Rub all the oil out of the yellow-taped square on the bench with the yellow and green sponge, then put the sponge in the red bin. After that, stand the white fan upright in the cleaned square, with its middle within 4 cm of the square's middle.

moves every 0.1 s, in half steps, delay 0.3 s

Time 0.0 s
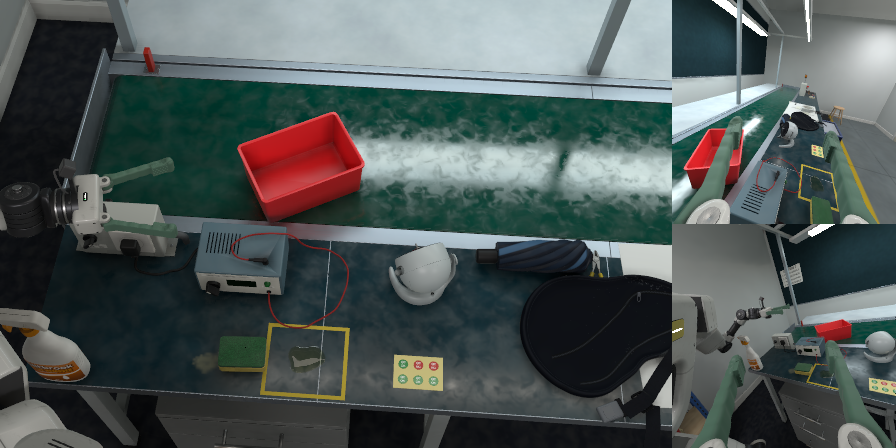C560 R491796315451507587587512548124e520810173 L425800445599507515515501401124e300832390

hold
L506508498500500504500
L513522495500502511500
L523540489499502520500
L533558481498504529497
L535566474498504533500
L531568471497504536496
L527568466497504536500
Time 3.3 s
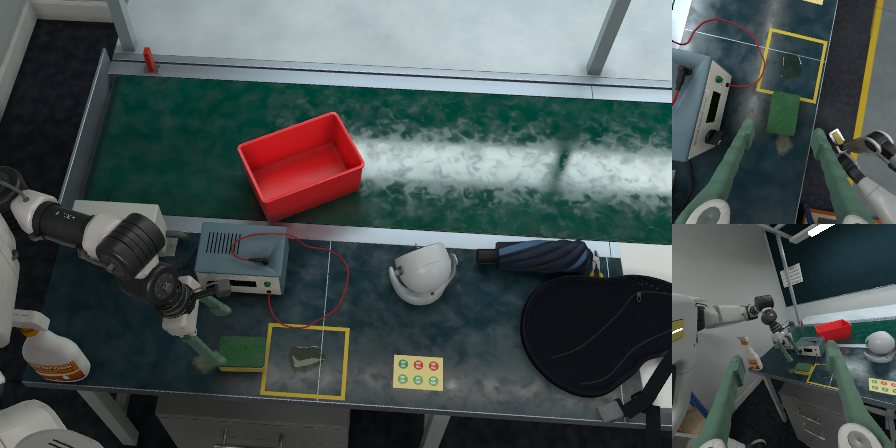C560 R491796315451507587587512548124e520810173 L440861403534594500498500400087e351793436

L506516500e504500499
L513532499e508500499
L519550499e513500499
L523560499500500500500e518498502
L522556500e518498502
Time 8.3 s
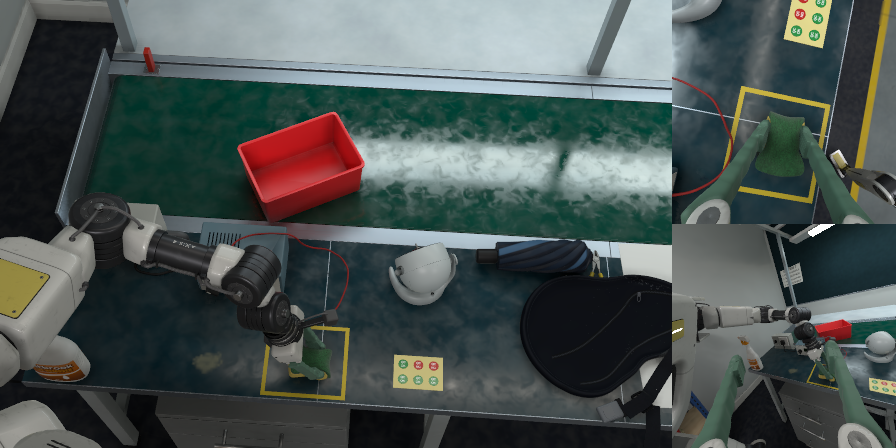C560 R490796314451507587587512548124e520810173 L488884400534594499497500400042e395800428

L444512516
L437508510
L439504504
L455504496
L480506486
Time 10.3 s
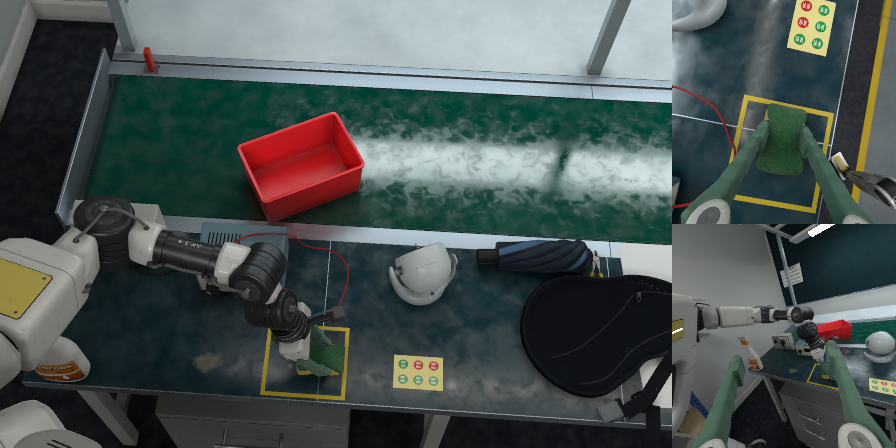C560 R490796315451507587587512548124e520810173 L489883402534594500498501400042e396800427

L489398547502492499500e487398527
L488400552504492499500e482396524
L485410562504492499500e473410519
L483418573502490499500e467424515
L480434585501488497500e460448513
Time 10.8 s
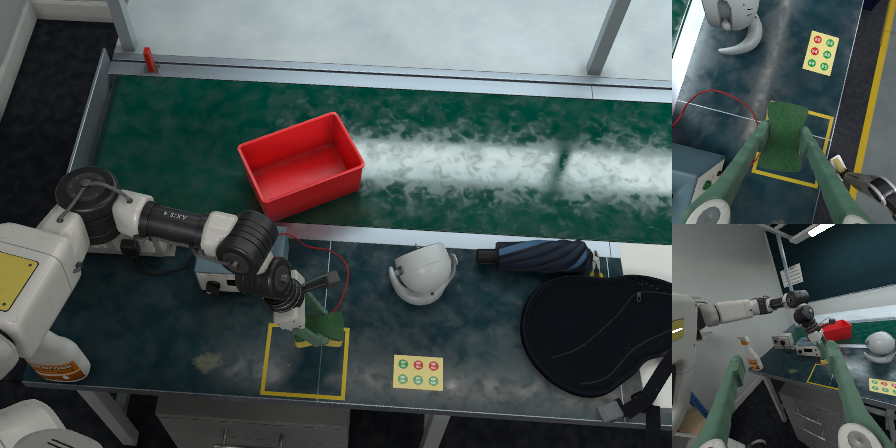C560 R491796315451507587587512548124e520810173 L487861413536593504504503400042e392781433

L476454598504488499500e459470512
L477472606504488499500
L476488608504488499500
L476496608505488496500
L472498610505488496500
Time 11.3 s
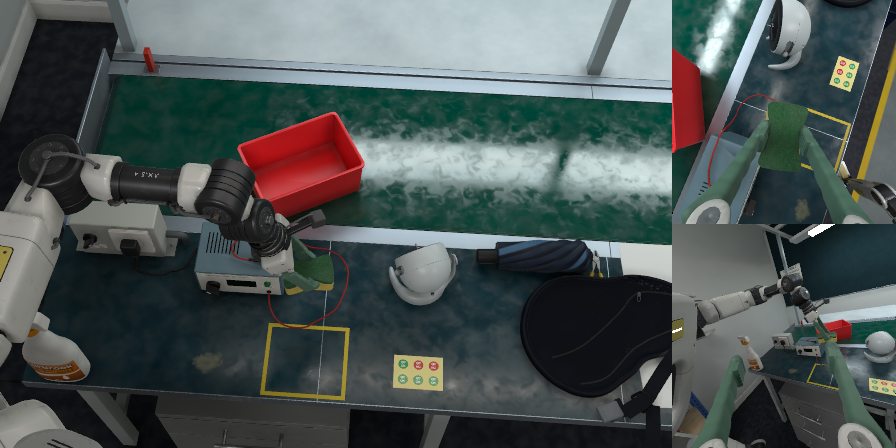C560 R491796315451507587587512548124e520810173 L482846433537592509514505401042e384769436

L472500610505486496500
L475500611505486496500
L474502609506488498500
L474502609506488498500
L474502609506488498500e502494499
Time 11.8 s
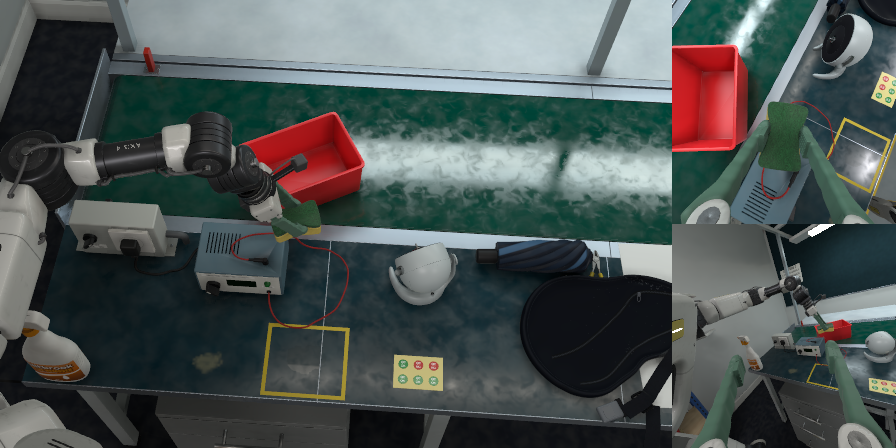C560 R491796315451507587587512548124e520810173 L475845466538591517526507404042e375769438

L474506609503488497500
L476506608503488497500
L477510601506490498500
L483510577506492498500
L487508555504494499500
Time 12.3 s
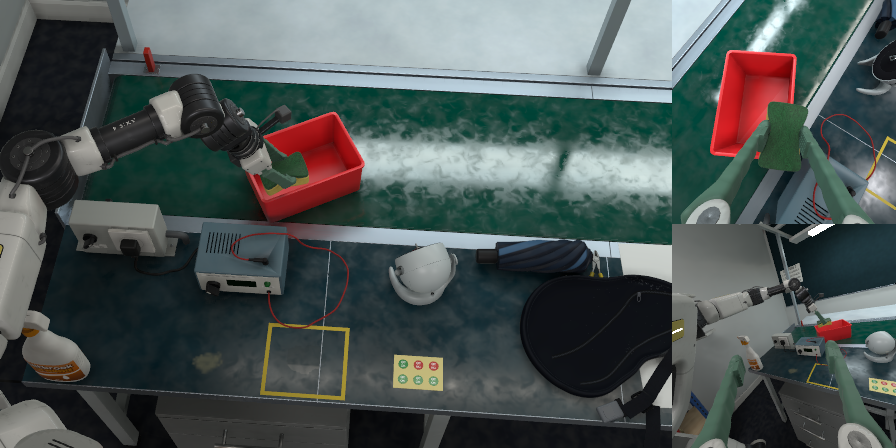C560 R491796315451507587587512548124e520810173 L468846495538590523536508407042e377769438

L494504528
hold
hold
hold
L503520501
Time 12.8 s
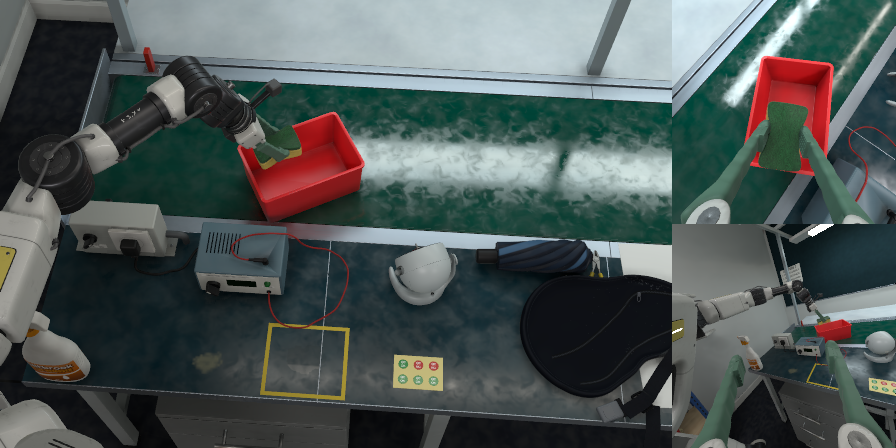C560 R491796315451507587587512548124e520810173 L465847508538589526540510409042e383770436

L505544502
L507572502
L508588503
L509586505
L509572505
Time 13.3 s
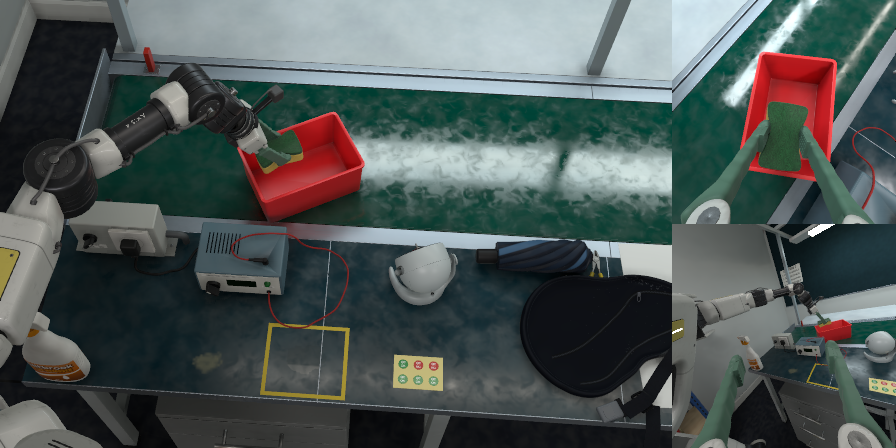C560 R491796315451507587587512548124e520810173 L466856508538589527540510409042e385774436

L506558504
L503550503
L504542500
L503536501500500500534
L503522501
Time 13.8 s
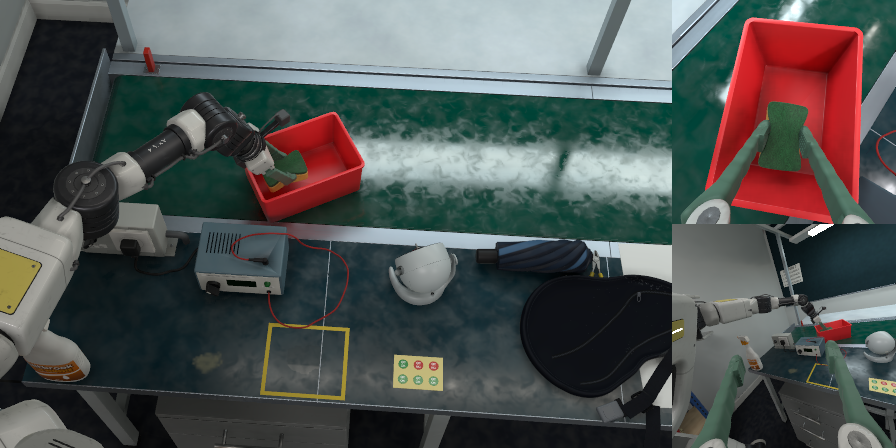C560 R491796315451507587587512548124e520810173 L467874509538589526540510409042e393785432

hold
hold
hold
hold
hold
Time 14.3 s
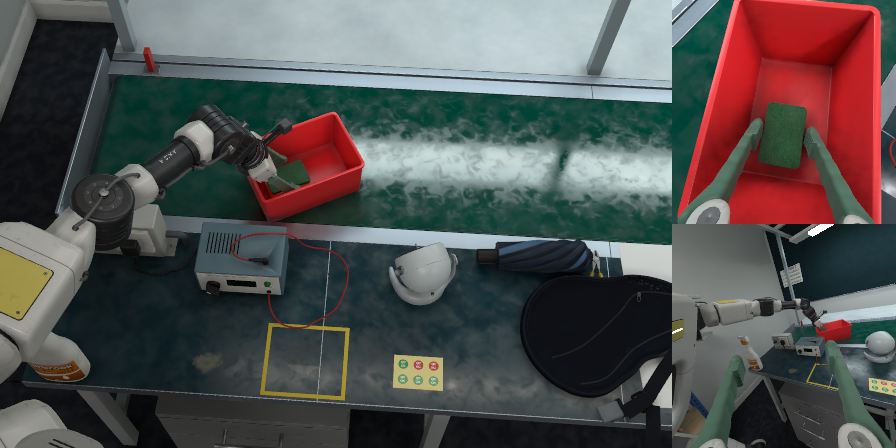C560 R491796315451507587587512548124e520810173 L468879509538589526540510409072e397788430

hold
hold
L497478499
L495456498
L492430497
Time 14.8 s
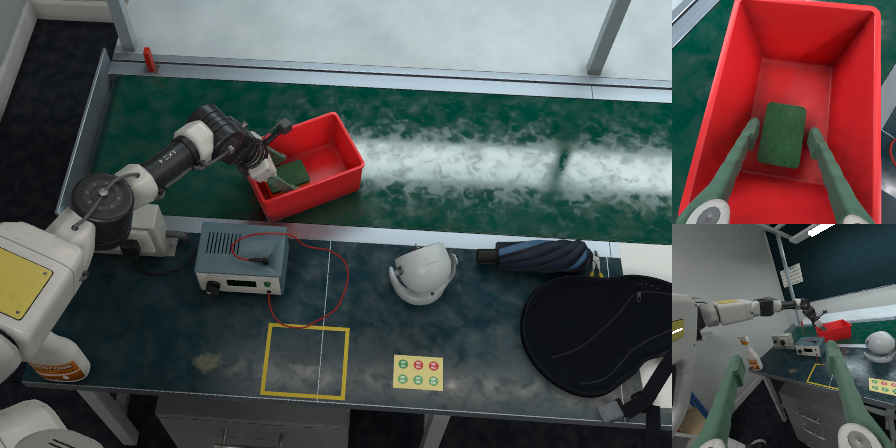C560 R491796315451507587587512548124e520810173 L468879509538589526540510409076e397788430

L491414495500500500503
L491400493
L493400488500500500508
L505414474501500502500
L524434458501502504509
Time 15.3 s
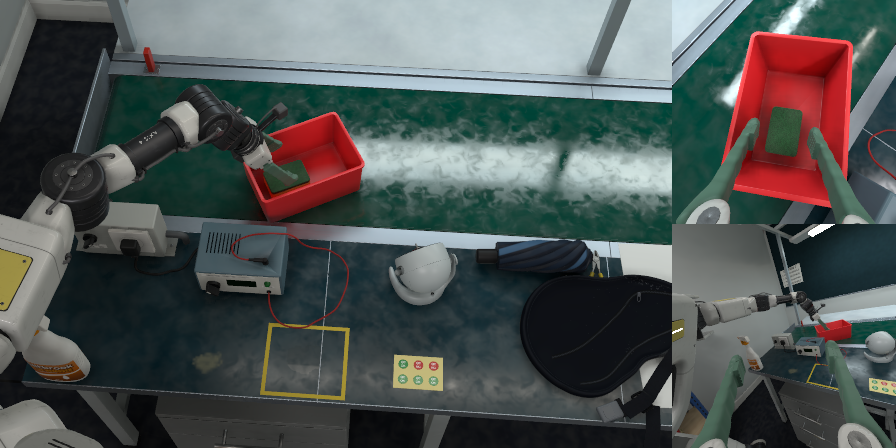C560 R491796315451507587587512548124e520810173 L466860508538588527540511409078e385777435

L548462441503502503500
L564484428505502502510
L573496422507502502500
L573498422507502502509
L572498420507504502500
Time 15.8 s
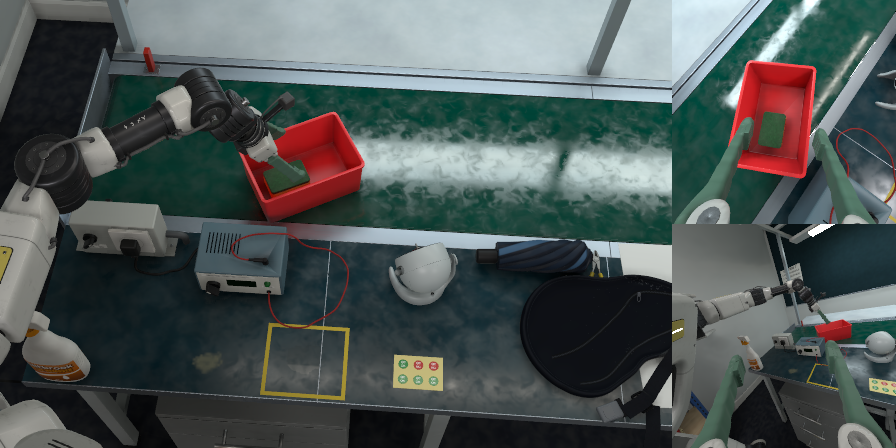C560 R491796315451507587587512548124e520810173 L474845496537588530539514409100e383770436

L574498420507504502508
L573500422505502502500e558492477
L573500422505502502509
L573500422507502502500
L572504420508502503500
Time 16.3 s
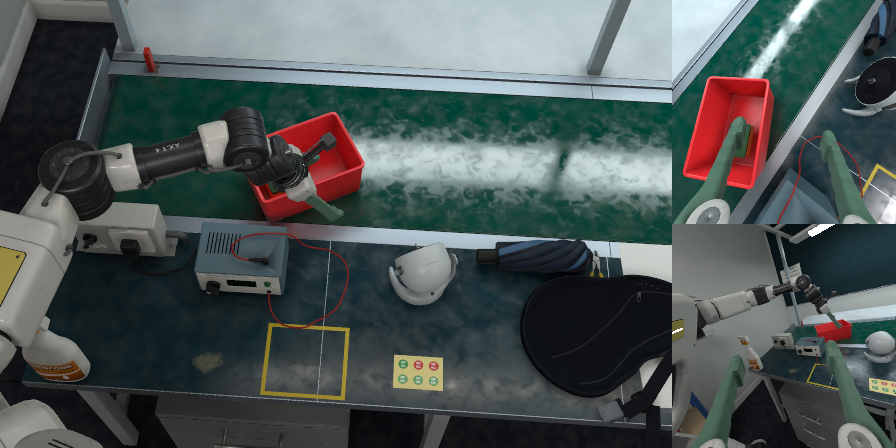C560 R491796315451507587587512548124e520810173 L494845474536586535537521409116e395770432

L573502422507502502500
L573502422507502502500
L571504423507502502500
L572504420507504502500
L569506424507504502500
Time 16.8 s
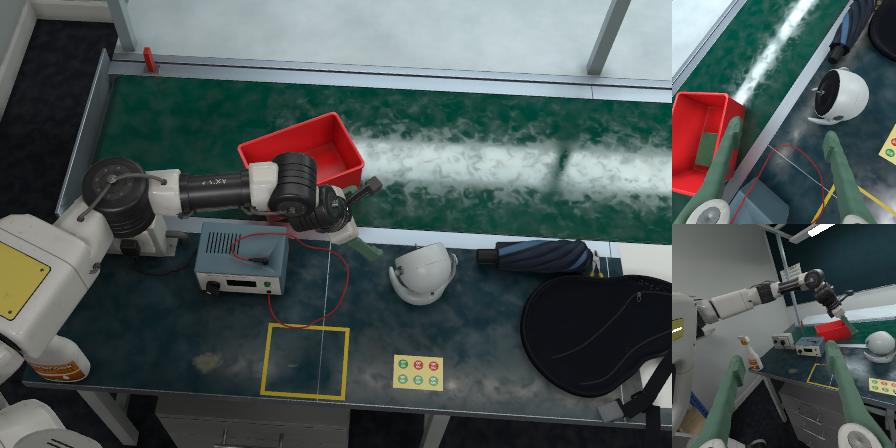C560 R491796315451507587587512548124e520810173 L513845454535585540535527410124e414769422

L565506430507502502500
L551506444507500502500
L536504460
L516502481
L505500496
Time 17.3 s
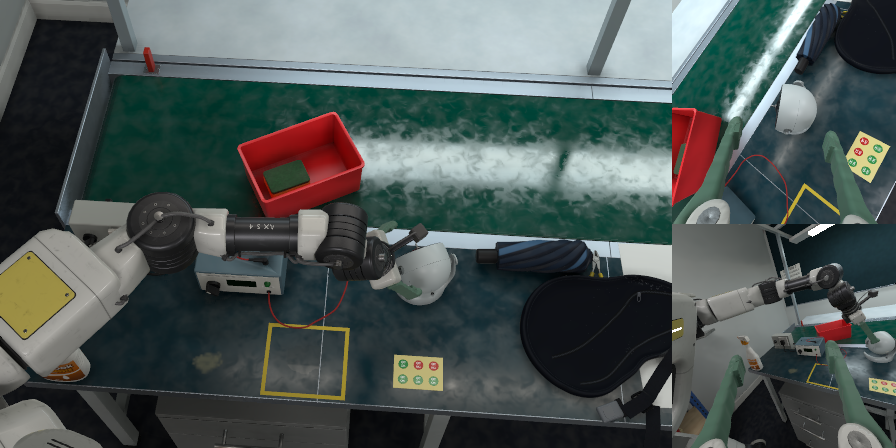C560 R491796315451507587587512548124e520810173 L531847435535583544533533412124e432770406

L501500502500502500500
L500500500
L501502502
L509516507
L517534517
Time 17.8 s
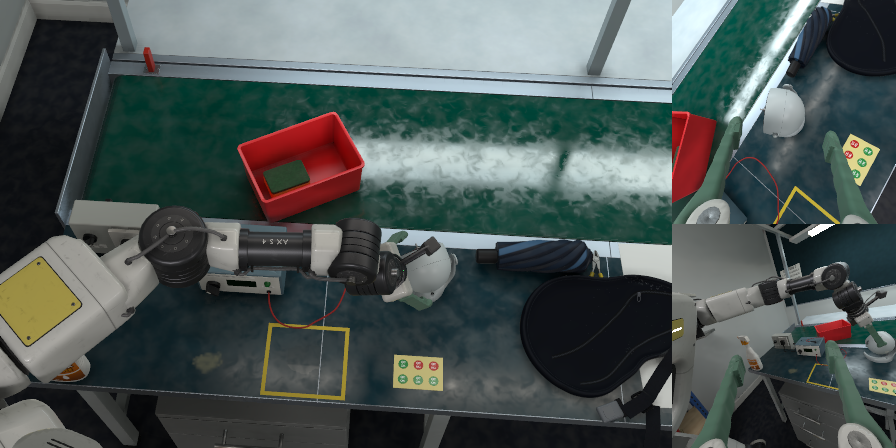C560 R491796315451507587587512548124e520810173 L533847432535582544532534412124e434771403

L521546522
L524546523
L521542520
L519536521
L514534520
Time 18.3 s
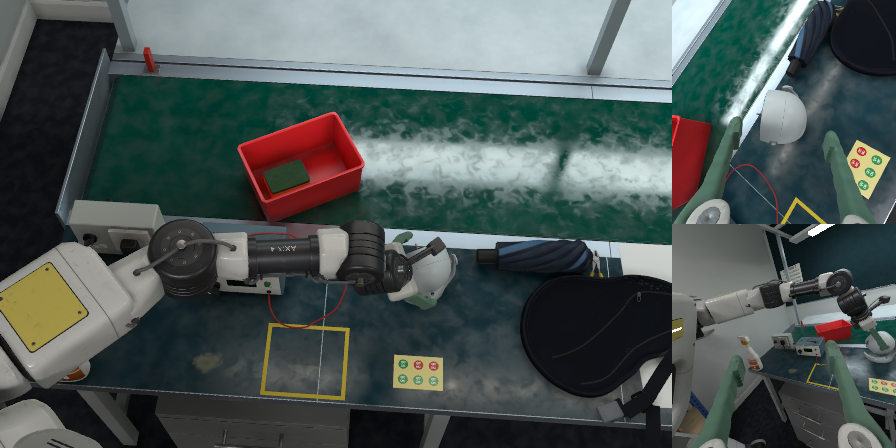C560 R491796315451507587587512548124e520810173 L537856436535583544532534411124e439776397

L515528516
L508518510502498499500
hold
hold
L500500500500500500460
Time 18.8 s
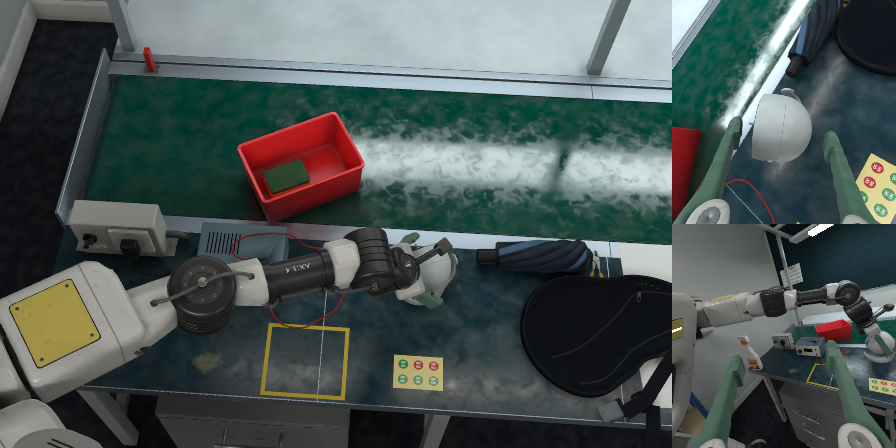C560 R491796315451507587587512548124e520810173 L541864441535583544532534412124e445782385

L500500500500500500460
L502500499500500500460
L500500500500500500460
L499500498500500500470
hold
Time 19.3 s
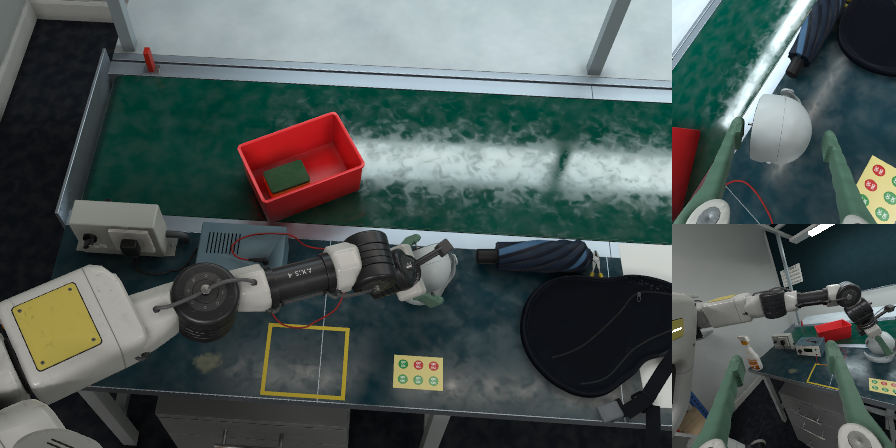C560 R491796315451507587587512548124e520810173 L541864441534582545533534412113e445782385

L501502497
hold
hold
hold
L496484495
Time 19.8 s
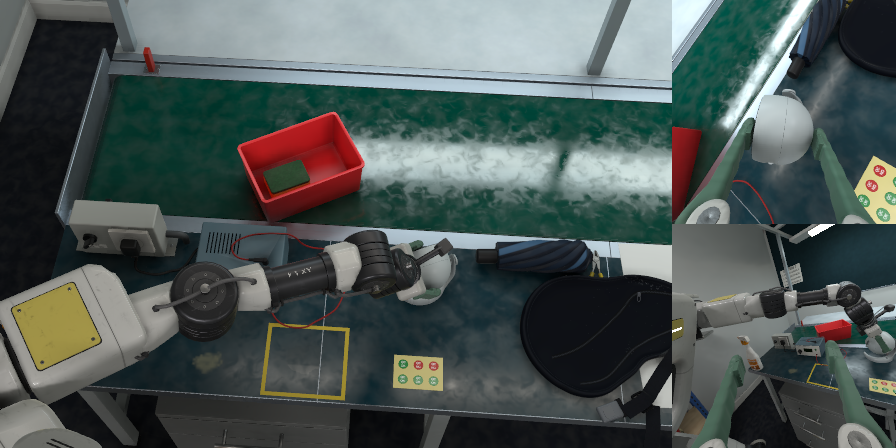C560 R491796315451507587587512548124e520810173 L541863441534582545533535412087e445782385

L489466489
L478452487
L469452480e455476571
L459462471e452484568
L449480464e454490559
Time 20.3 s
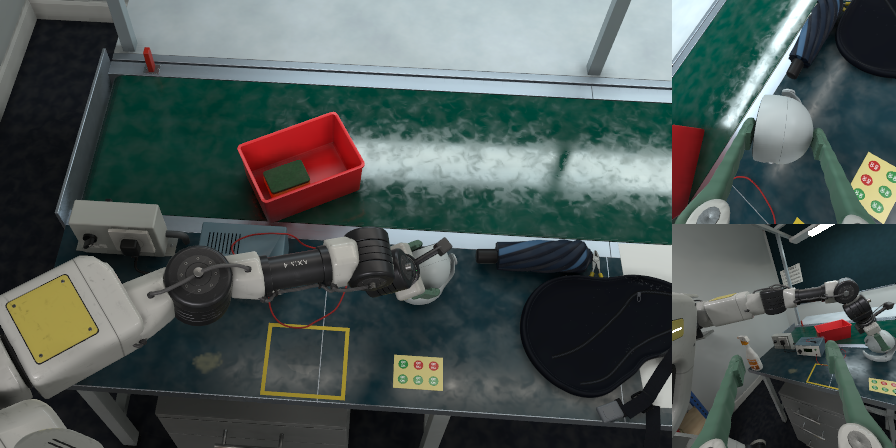C560 R491796315451507587587512548124e520810173 L538858439534582545533534412086e440778394

L441490459
L429496450
L422498444e455492545
L416498440500500500500e464470535
L414498439e473450525
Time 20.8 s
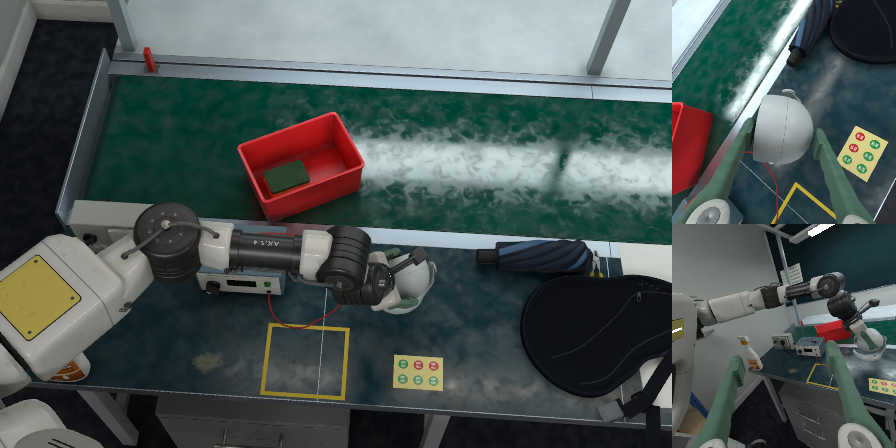C560 R491796315451507587587512548124e520810173 L524853428535582545533534412086e428776411

L413498437e484434513
L414500439e491426504
L414500439e501420491
L414504439e509424479
L416510440e517426467
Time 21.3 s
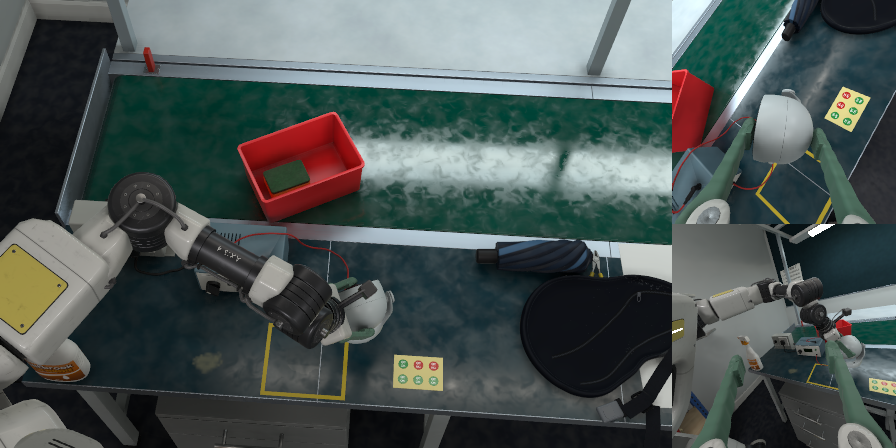C560 R491796315451507587587512548124e520810173 L502853412536582545533534412086e421763417

L422514444e526434457
L439514459e523458465
L459512473e515482479
L478508487
hold
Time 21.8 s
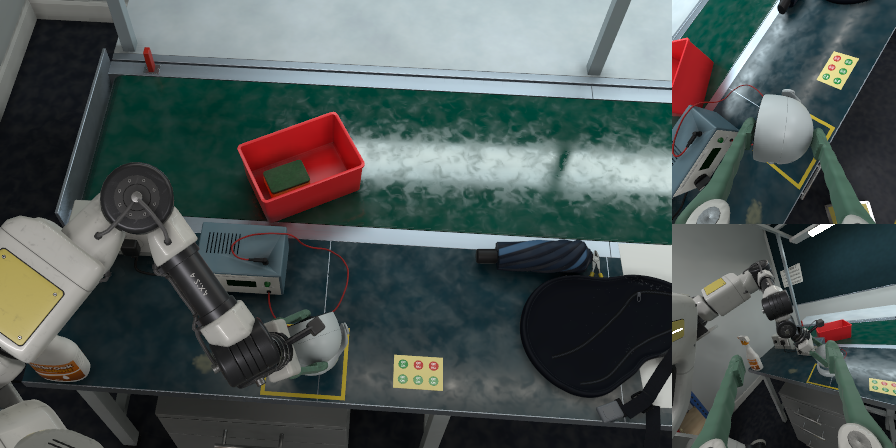C560 R491796315451507587587512548124e520810173 L481856397536582545533534412086e424747410

L500498500
hold
L502500499
L502512499
L500522500
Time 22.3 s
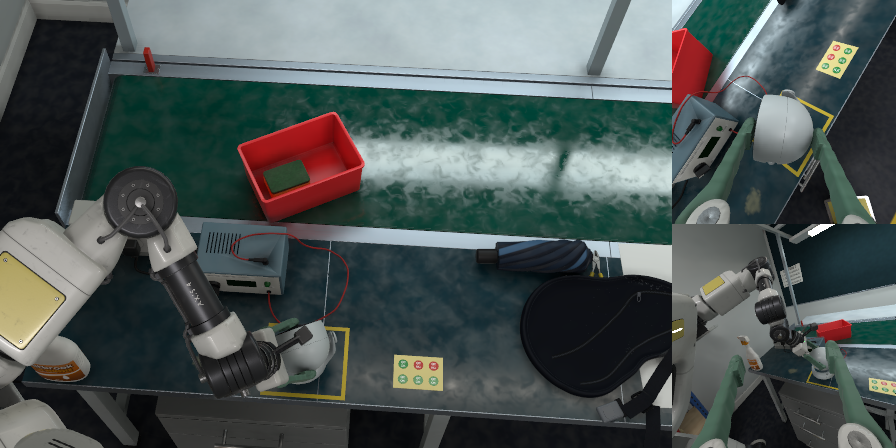C560 R491796315451507587587512548124e520810173 L478858396535582545533534412086e425747409

L497524499
L499520498500500500538
L500510500
L500502500
hold
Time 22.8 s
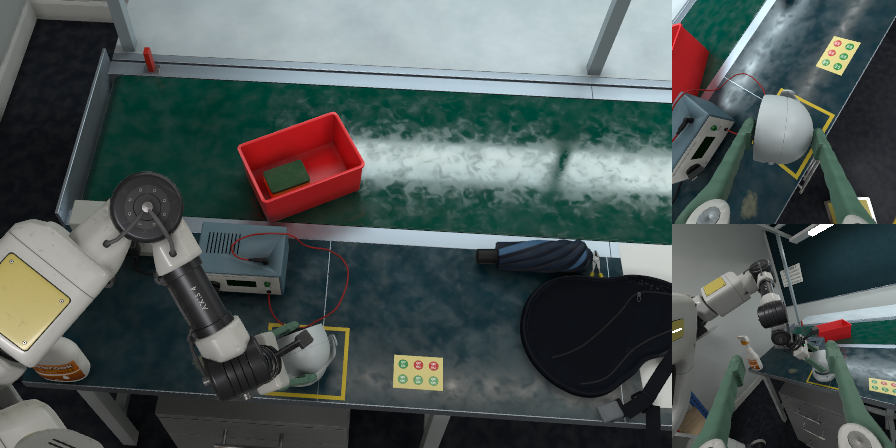C560 R491796315451507587587512548124e520810173 L479862396535582545533534412086e427750409

hold
hold
hold
hold
L493486492
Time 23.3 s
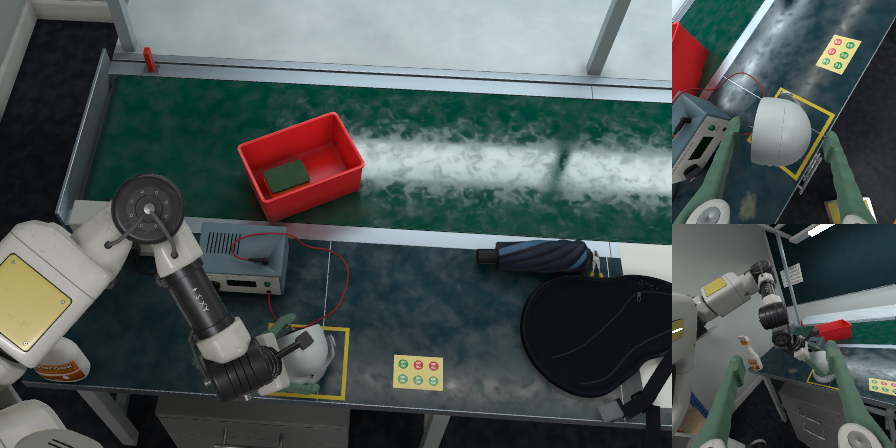C560 R491796315451507587587512548124e520810173 L479863396535582545533534412124e427751409

L486468482e508454476
L477446468e508424460
L472430462e504406449
L467424459e496402446
L468428461e491416454
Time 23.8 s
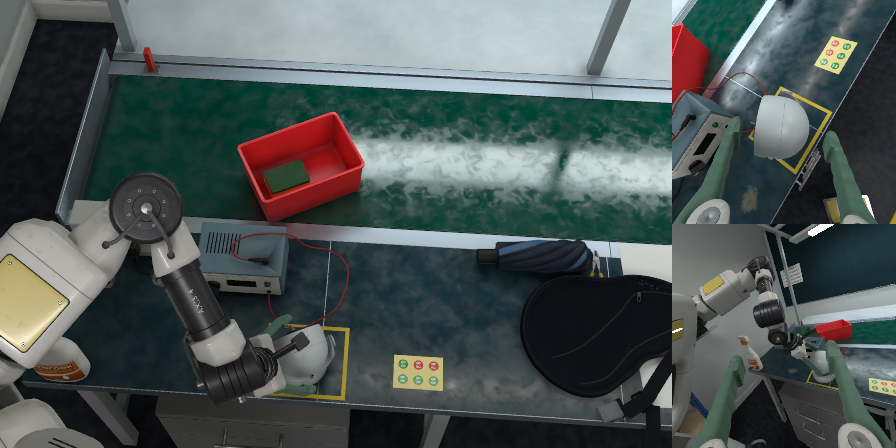C560 R491796315451507587587512548124e520810173 L476857392535582545533534412124e428742404

L475446469e488444470
L484462481
L492480490
hold
hold
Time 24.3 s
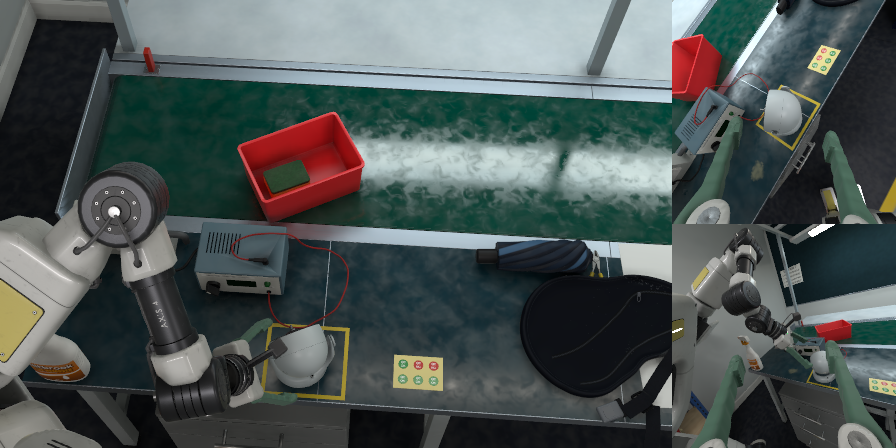C560 R491796315451507587587512548124e520810173 L469840383535582545533534412124e426724394

hold
hold
hold
hold
hold
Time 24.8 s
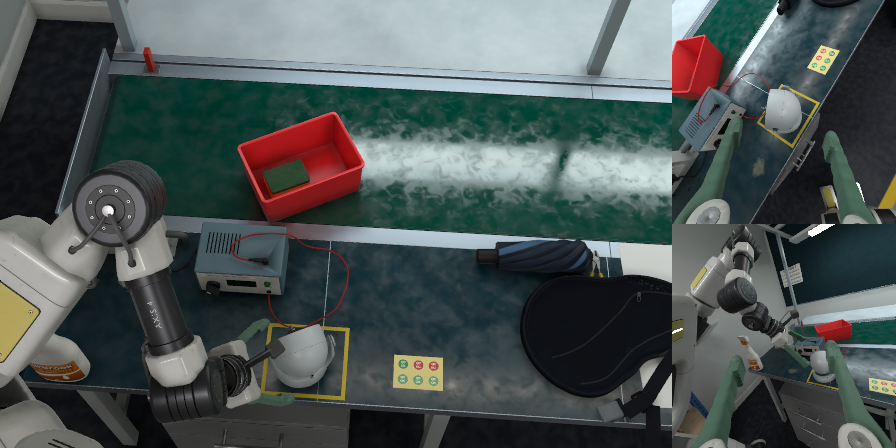C560 R491796315451507587587512548124e520810173 L468839383535582545533534412124e425723394

hold
hold
hold
hold
hold
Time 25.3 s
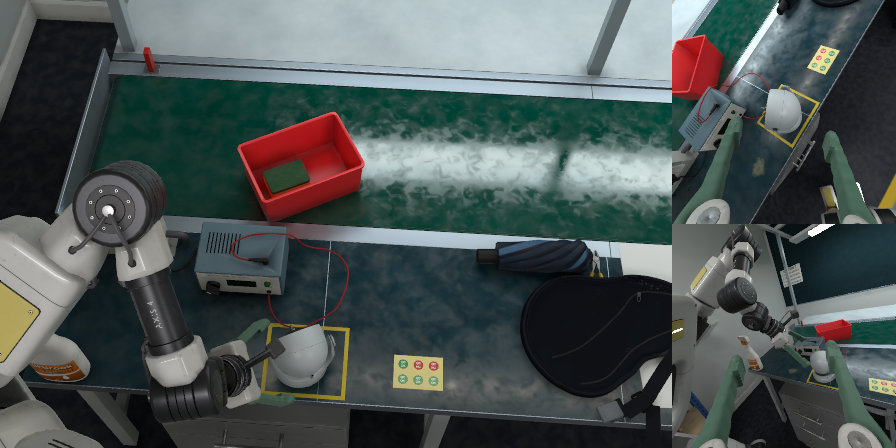C560 R491796315451507587587512548124e520810173 L468839383535582545533534412124e425723394

hold
hold
hold
hold
hold
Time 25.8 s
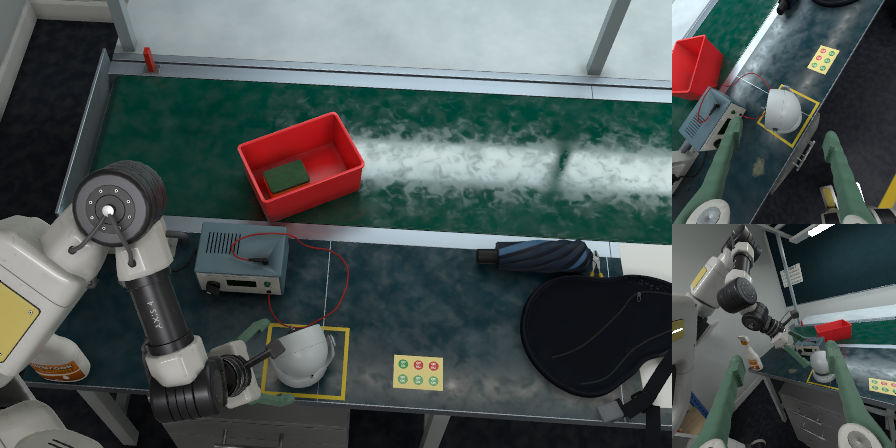C560 R491796315451507587587512548124e520810173 L468839383535582545533534412124e425723394

done
